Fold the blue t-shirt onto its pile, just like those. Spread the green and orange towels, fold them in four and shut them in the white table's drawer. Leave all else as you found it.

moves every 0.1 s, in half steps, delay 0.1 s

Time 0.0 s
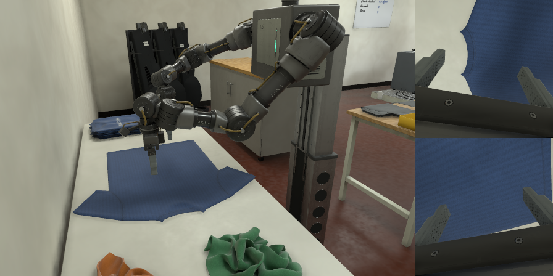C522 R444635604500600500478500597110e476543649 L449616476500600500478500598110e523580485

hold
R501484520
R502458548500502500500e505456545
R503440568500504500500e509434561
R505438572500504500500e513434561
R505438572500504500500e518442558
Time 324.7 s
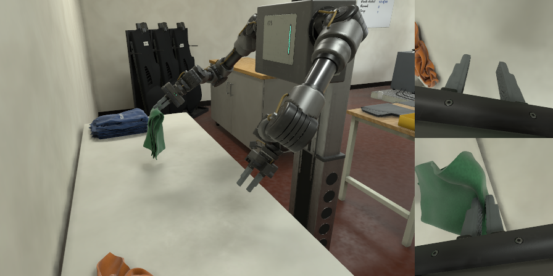C522 R436592573422558476442419491008e508568656 L527637474439576478572565525040e551563423

R464494566503494510500
R464494566503494510500
R462494566502494508500
R462496566502494508500
R464496566504494507500
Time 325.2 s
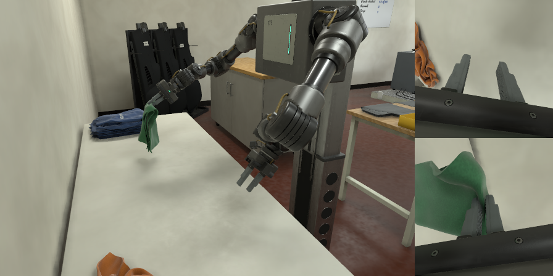C522 R424591592419553473449415486008e512557669 L527637474439576478572565525040e551563423

R469496563504494507500
R480496540503496505500
hold
R500498500
hold
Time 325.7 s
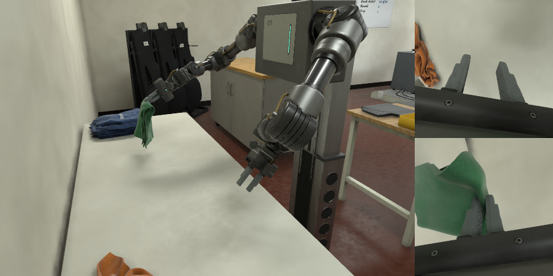C522 R419590602419550471453414483008e514550676 L527637474439576478572565525040e551563423

hold
hold
hold
hold
hold
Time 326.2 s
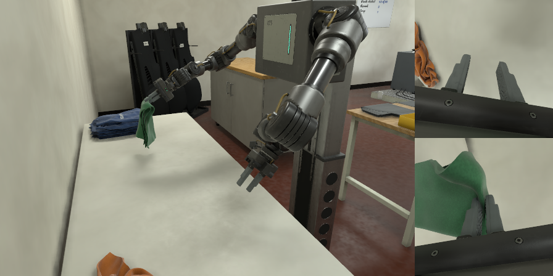C522 R419590602419550471453414483008e514550676 L527637474439576478572565525040e551563423

hold
hold
hold
hold
hold
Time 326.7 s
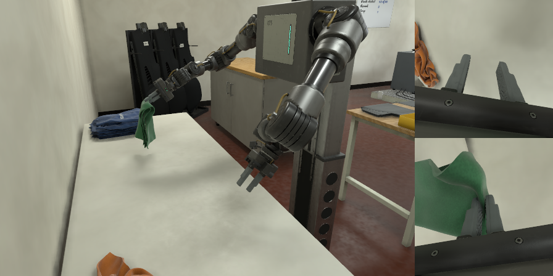C522 R419590602419550471453414483008e514550676 L527637474439576478572565525040e551563423

hold
hold
hold
hold
hold
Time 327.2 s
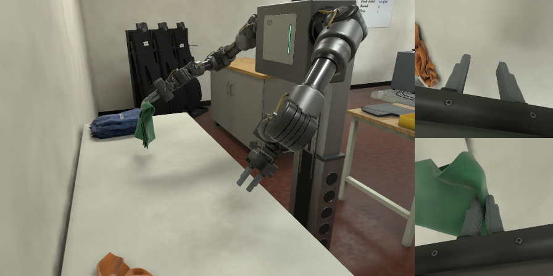C522 R419590602419550471453414483008e514550676 L527637474439576478572565525040e551563423

hold
hold
hold
hold
hold
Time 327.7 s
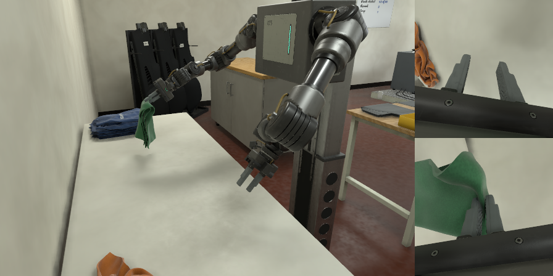C522 R419590602419550471453414483008e514550676 L527637474439576478572565525040e551563423

hold
hold
hold
hold
hold
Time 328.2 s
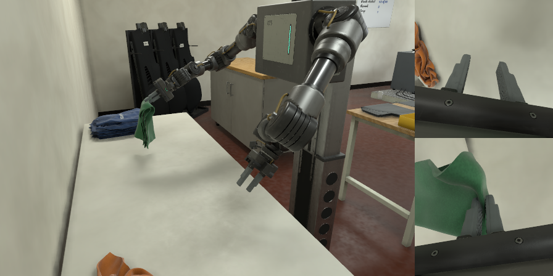C522 R419590602419550471453414483008e514550676 L527637474439576478572565525040e551563423

hold
hold
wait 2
R517518507
R537536515501500497500
R546542519
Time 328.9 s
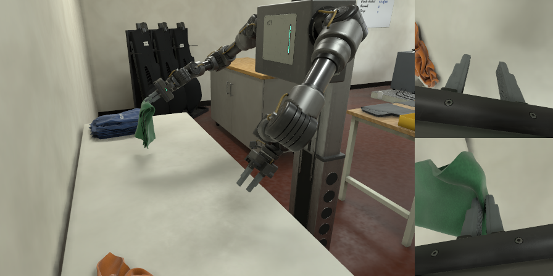C522 R420591602419551471452414483008e515550676 L527637473439576478572565525040e551563423

R547540521503500496500
R547540521
R546540519503498496500
R544542520
R544542520503500496500
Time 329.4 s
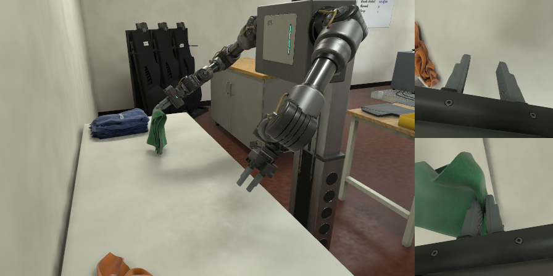C522 R432602608421554472449416482008e523548681 L527637474439576478572565525040e551563423

R546542519
R546540519503500496500
R546542519503500496500
R546542519503500496500
R548544520502500495500
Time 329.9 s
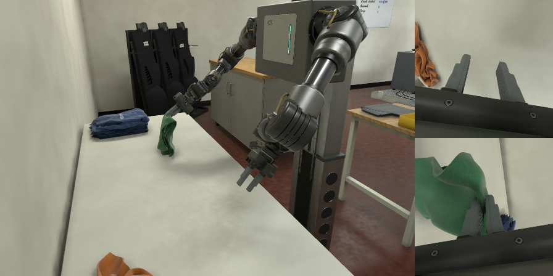C522 R444613613422556472447417481008e530549683 L527637474439576478572565525040e551563423

R548544518502500495500
R548546516502500495500
R550546515504500494500
R550546515504500494500
R550548515504500494500
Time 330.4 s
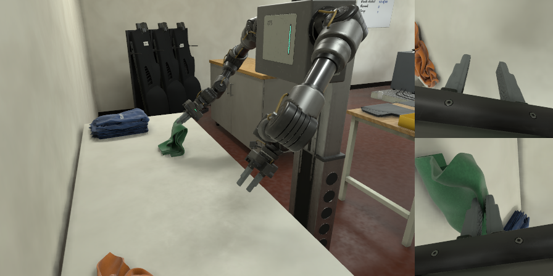C522 R457625618425560473443420480008e536550685 L527637474439576478572565525040e551563423

R550550515504500494500
R551548517503500492500
R551548517503500492500
R551546517503500492500
R552546518503500492500
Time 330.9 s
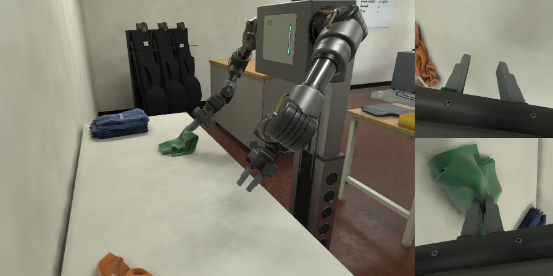C522 R470638622428565475439424478008e543553684 L527637474439576478572565525040e551563423

R549544517504500494500
R541538515
R531526511501500497500
R525520510
R524520508501500497500
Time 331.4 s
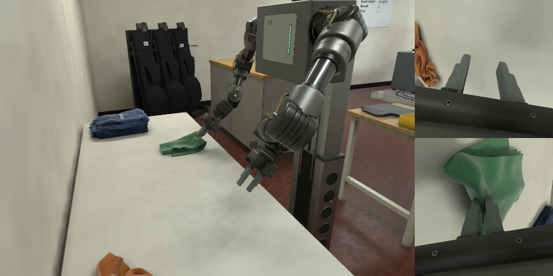C522 R481648626431568476436427477008e549556683 L527637474439576478572565525040e551563423

R527520509
R528518511
R527518509
R523518506501500497500
R516512505
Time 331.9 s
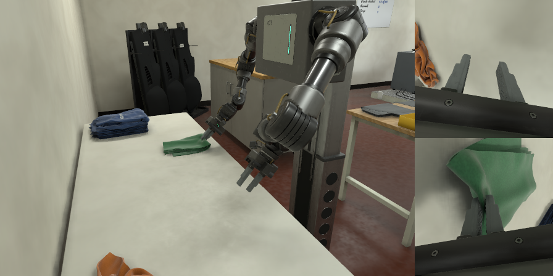C522 R488653629432569476435428477008e553558683 L527637474439576478572565525040e551563423

hold
hold
hold
R502502499500500500514
R503504501500500500528
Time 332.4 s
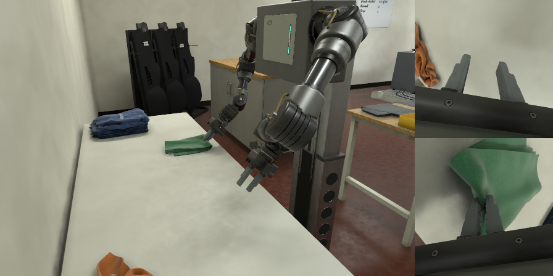C522 R490655629432570476434428477008e554558683 L527637474439576478572565525040e551563423

R503504501
R503504501
R503500501
R503496501
R508486503e495488507
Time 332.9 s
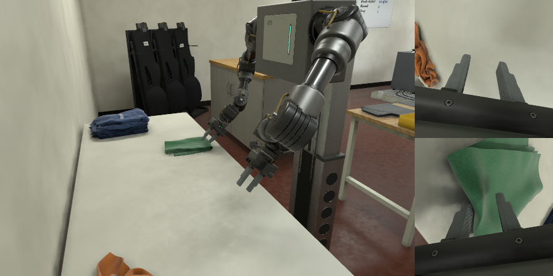C522 R491655630432570476434428477036e555558682 L527637474439576478572565525040e551563423

R516480505500500500506e496480513
R522476509
R523476511
R522474509
R520474503500500500510
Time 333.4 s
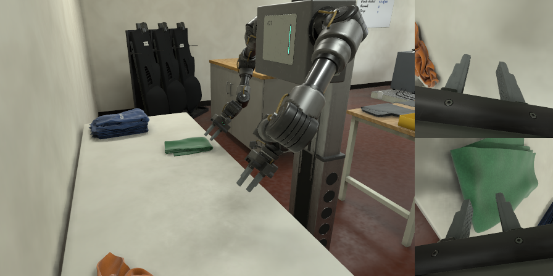C522 R495650632433570476434428477036e554553685 L527637474439576478572565525040e551563423

R503470485
R487464466501500497500
R479460455502500495500
R478460453
R476460454501500497500
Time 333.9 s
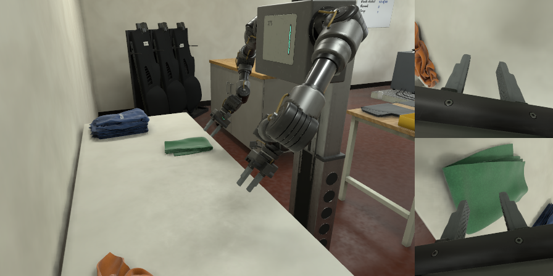C522 R494641625434572477432430476046e552550687 L527637474439576478572565525040e551563423

R476458454502500495504
R475458455
R476462456500500496500
R485476471
hold
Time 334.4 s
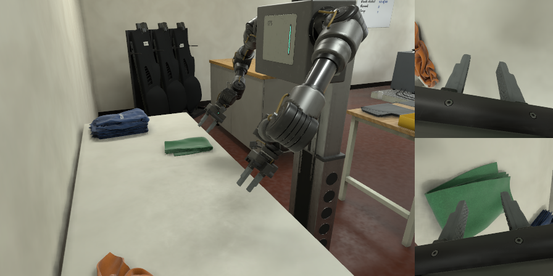C522 R488631613437574478430433475050e548551686 L527637474439576478572565525040e551563423

hold
hold
B501500502
B501500509
B501500519
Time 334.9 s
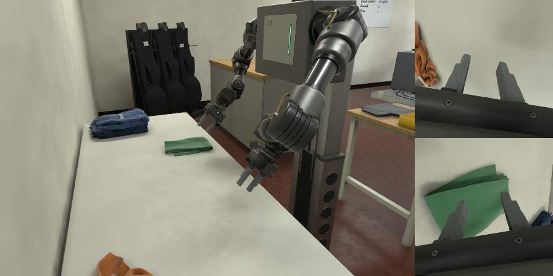C522 R488630613437574477430433475050e546551686 L528637473439576478572565526040e551563423

R499500498 B501500529
B501500539
R498500496 B501500547
L502500499 B502500555
L502500499500498500500 B502500561
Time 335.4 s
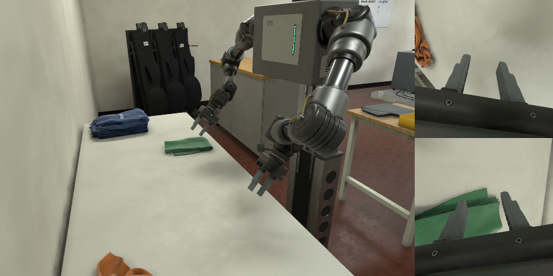C522 R479630597441574469434433466050e530551679 L538637464443576470568565535040e566563418

L501500497 B502500568
B503500574
R502498499501498502500 B503500577
B503500579
R502500499 B503500580
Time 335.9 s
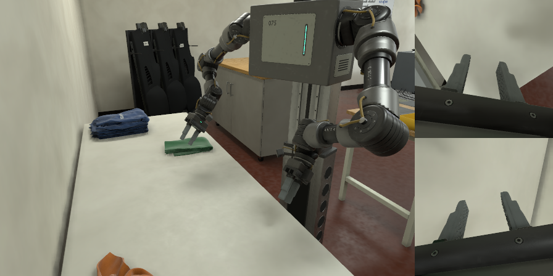C522 R469630563451574454446433449050e497551657 L561637451453576455555565553040e600563414

B503500581
B502500580
B502500577
B503500573
B503500568
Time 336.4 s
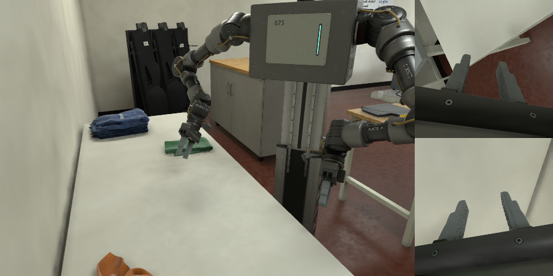C522 R469630524467574442464433435050e468552622 L590637445468576444537565567040e638563421

B502500562
B502500555
B502500547
B501500540
R499500503 L498500501 B501500529
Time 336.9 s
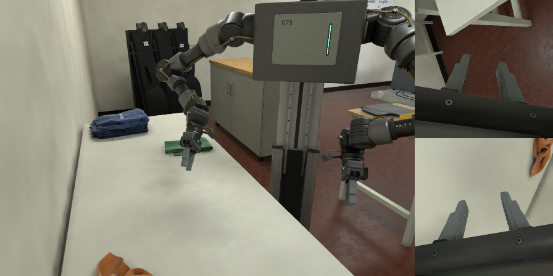C522 R476630497480574436478433429050e453552591 L611637445481576438522565573040e664563433

B501500520
B501500510
R498500501500502500500 L497500499500502500500 B502500499
B506500485
B512500470
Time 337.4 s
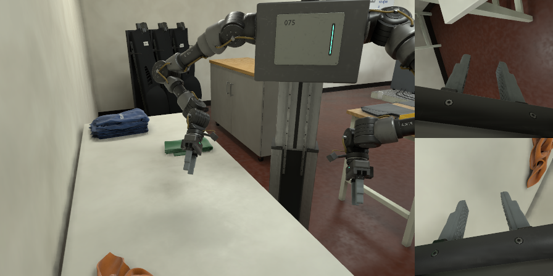C522 R477630492482574435481433428050e450552582 L614637446483576437520565574040e671563437

R497500499 B518499456
B523499446
R497502499 L496500497 B526499438
B529498432
B531498426
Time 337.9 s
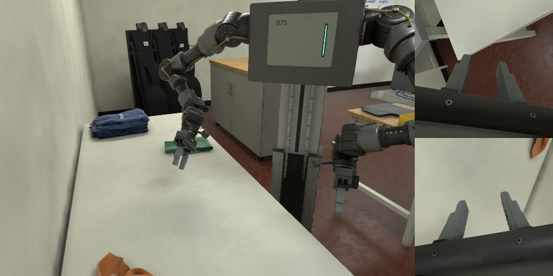C522 R465630504470574440468433433050e456551596 L591637432472576442534565569040e648563416

R499500503 B530498428
B529498430
B527498435
B524499444
B520499455
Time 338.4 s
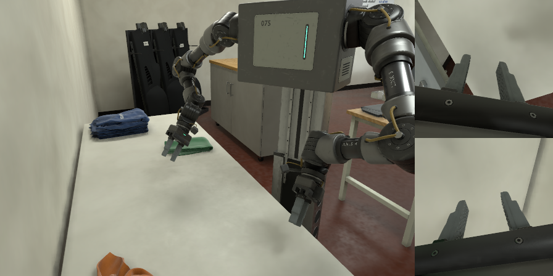C522 R454630524456574450451433444050e468551616 L556637422458576451550565557040e606563391

R502498499 B514499467
B507500481
R502498499500500500500
L507498501
hold
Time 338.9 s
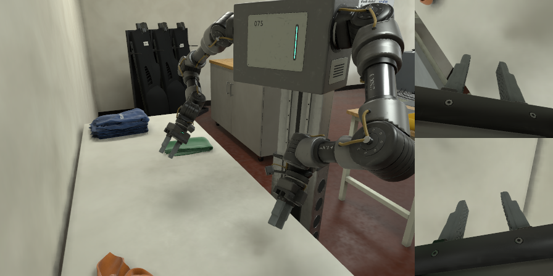C522 R451630531452574454447433448050e474551622 L545637420454576455555565553040e588563384

hold
R499502498
hold
hold
hold
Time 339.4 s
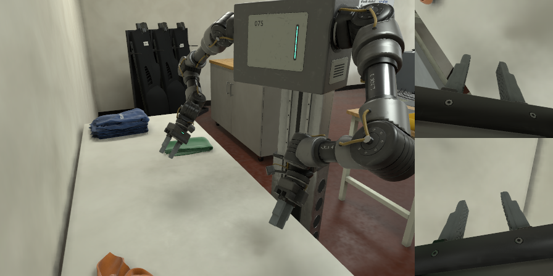C522 R451631531452574454447433448050e474552622 L545637420454576455555565553040e588563384

R490496463500492500500 L481496494491510491500
R476492427498484501500 L458492488482518482500
R467492409498480501500 L449490483480522479500
R469492413498480501500 L449490483480524479500
R472492415498480501500 L449486483478524480500
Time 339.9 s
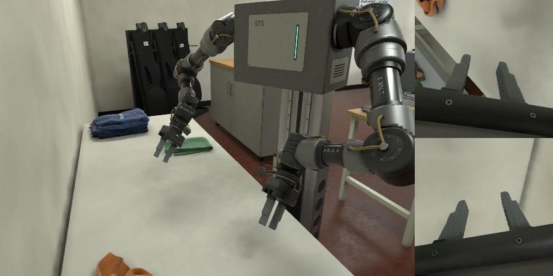C522 R446629516456573448453432443050e470555616 L537636418457577452569562538040e594567386

R476492418497480499496 L450486485478524480496
R475494416497480499500 L451486487478524480500
R474494414500480500500 L452486484478524480500
R473494413500480500500 L452486484479522481507
R474492410497480499500 L451486483478522480500
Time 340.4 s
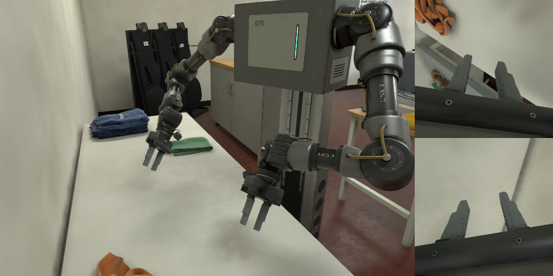C522 R439627494466572440464431437046e461562602 L524632413461575446585552510036e597576394

R474492414497480499500 L449486483478522480500
R473492417498480501500 L449486483478522480500
R472490415498480501500 L451486483478524480500
R474492414498480501494 L452486484480524479494
R474492414498480501500 L450486485480522479500
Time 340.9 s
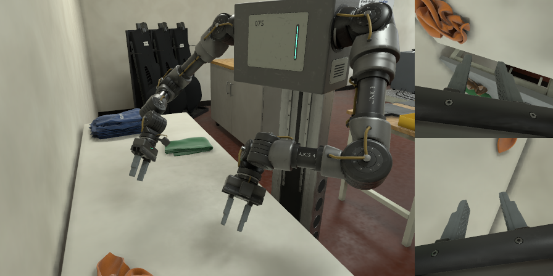C522 R432626471477571433477429433046e453568583 L511629409463571440593534483036e588579399

R474492414500480500500 L448486486478522480500
R474490414500480500504 L448486486478522480504
R476490413498480501500 L450488485478522480500
R477490415498482501500 L450488485480522479500
R480490421498482501500 L452488486481522480500
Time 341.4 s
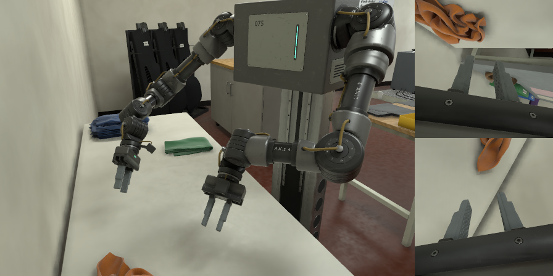C522 R426624448489570429490429431040e447569561 L497626405464566434591510460030e573575402

R488494450 L471492492489514488500
R495498482500496500500 L492496497495506496500
L501498502
hold
hold
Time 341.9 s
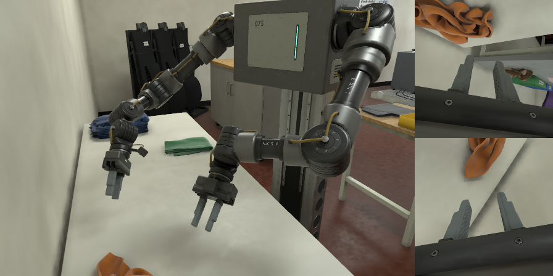C522 R424623439494570428494428431040e445567548 L492624403463564432587500452030e566570401

hold
hold
hold
R500500500 L501500502
hold
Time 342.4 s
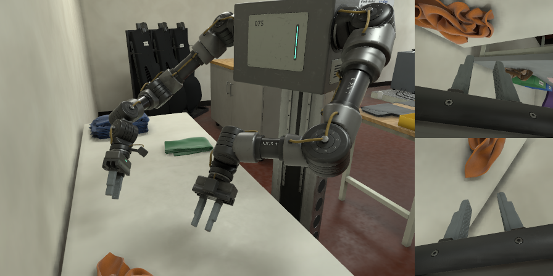C522 R423623439494570428494428431040e445567549 L492624403463564433588500452030e566570401

hold
hold
R500504500 L502506499e498504501
R501516502e498516501 L502518499e498518501
R501534502e498532501 L500534500e500534500
R500548500e500544500 L500546500e497540499
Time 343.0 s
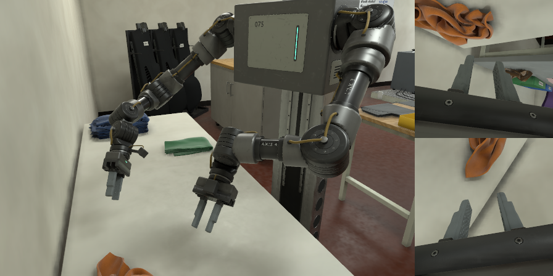C522 R423624439494570428494428431040e445569548 L492626403463564433588500452030e565571401

R499556498e504548498 L500556500e494536496
R502550499e504546498 L500550500e494536496
R502542499e500542500 L500542500e500540500
R500534500e498540501 L500534500e503546501
R500524500e495534503 L502526499e509550504
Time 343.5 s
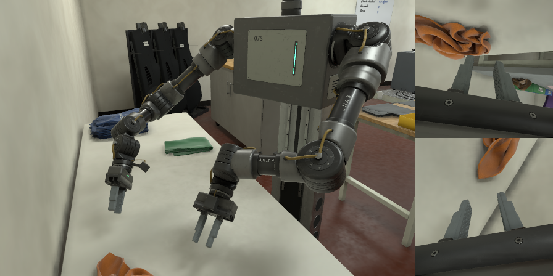C522 R423637439494570428494428431040e445580548 L492639403463564433588500452030e564581401

Le508530503
hold
hold
hold
R501502502
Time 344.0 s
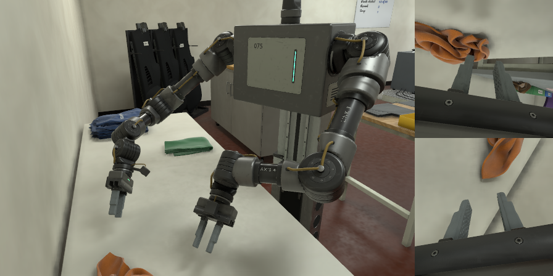C522 R423640439494570428494428431040e445584548 L492642403463564433588500452030e565587401

R499506494500498500500 L496504497
R498518479500496500500 L494512488500498500500
R499528462500494500500 L491520478498496501500
R498534456500492500500 L488522472
R498534456501492502500 L487522471498498501500
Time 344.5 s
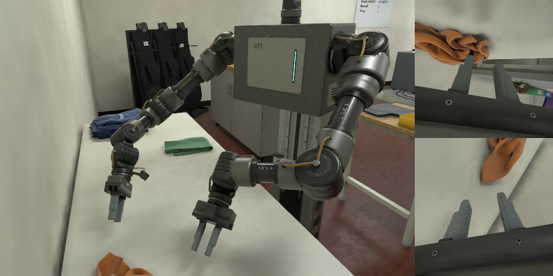C522 R423644435496570428496428431040e446585543 L491644401464563432588500453030e562584400

R499534458501494502500 L488522472498498501500
R499534458500494500500 L490520476498496501500
R497534454500492500500 L490520476
R498530461500494500500 L493518477500498500500
L495508485
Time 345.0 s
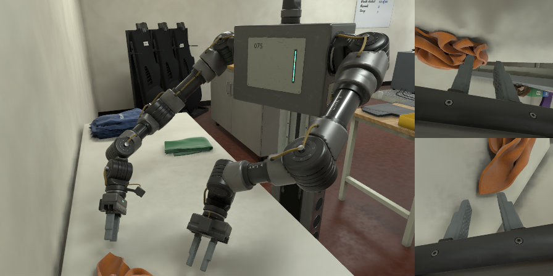C522 R423653424501570428501428430040e449584526 L488650394465562429589500455030e556576398

R500504496
hold
hold
hold
R502506495 L498508492
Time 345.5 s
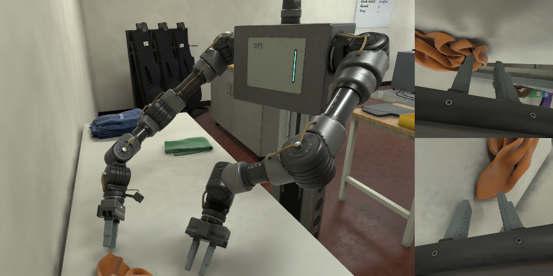C522 R422655421502569428502428431040e450583521 L487651392465562429590500456030e555575398

R503510489 L495514485
R504512487 L491516482
R504512487 L490514485
R503508485 L493514486
R503502479 L493512486
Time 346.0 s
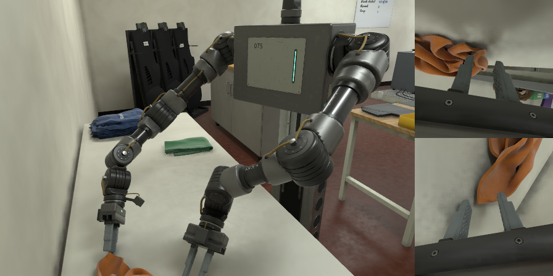C522 R423657419502570428502428430040e451583517 L486654389465562429590499456030e552573399

R501504475 L493514486
R500504473 L493514486
R501504475 L495514485
R502506474 L492512484
R501506484
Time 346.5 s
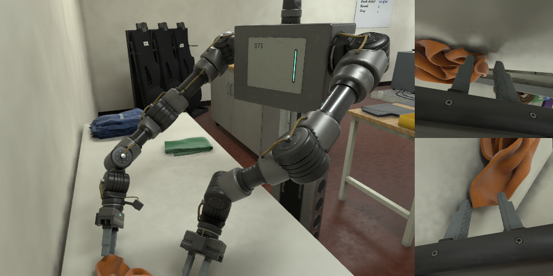C522 R423657414502570428502428430040e454580508 L484657386465561429590500456030e550572400

L497504495
R499504494
hold
hold
R500504496498500501495 L499500498500500500496
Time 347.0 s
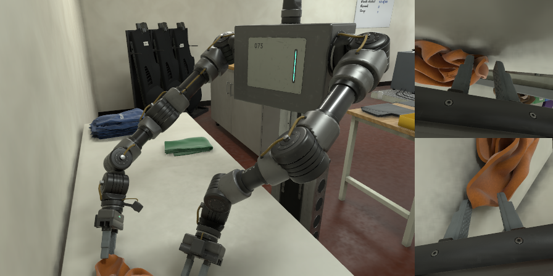C522 R423657412502570429502429430040e455578505 L483658384465562429590500456030e550572400

hold
L499502498
L500502500500500500506
L500500500500500500515
L500500500
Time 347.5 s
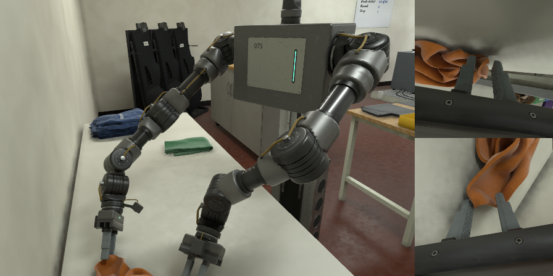C522 R424658411502570429502429430035e455578505 L483658384465561429590500456025e550572400

hold
L500500500500500500491
hold
hold
hold
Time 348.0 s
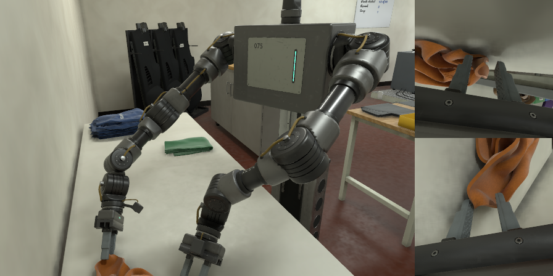C522 R424658411502570428502428430035e455579505 L483658384465561429590500456027e550572400

hold
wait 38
R498500501500500500490 L500500500500500500495
R498500501500500500490
R498500501500500500490
R500500500500500500490
